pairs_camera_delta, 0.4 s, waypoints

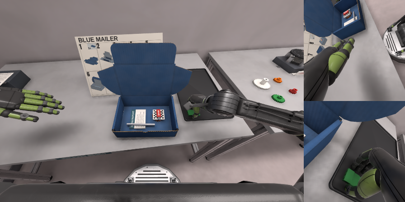R 199 52 555, 0 63 77, -7 -77 63, 40, tips 15 19 125, 21 74 125, 4 74 125, -12 75 122, -27 77 109. L -415 62 364, -13 65 75, -93 18 -32, 29, tips 55 -104 74, 27 -143 97, 4 -153 102, -17 -145 98, -40 -122 85. Base. Head 0 52. Camera 1310, 0 -62 -79

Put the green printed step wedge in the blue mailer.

R: position x=+0 y=+0 z=+0 rotation rx=-0.1 ry=+0.0 rz=+0.0 grip=-10 thumb thumb_x=+0 thumb_y=+5 thumb_z=+0 index index_x=+0 index_y=-5 index_z=+0 middle middle_x=+0 middle_y=-5 middle_z=+0 ring ring_x=+0 ring_y=-5 ring_z=+0 little little_x=+0 little_y=-4 little_z=+0 | L: position x=+0 y=+0 z=+0 index index_x=+0 index_y=+0 index_z=+0 middle middle_x=-1 middle_y=+1 middle_z=+1 ring ring_x=+0 ring_y=+0 ring_z=+0
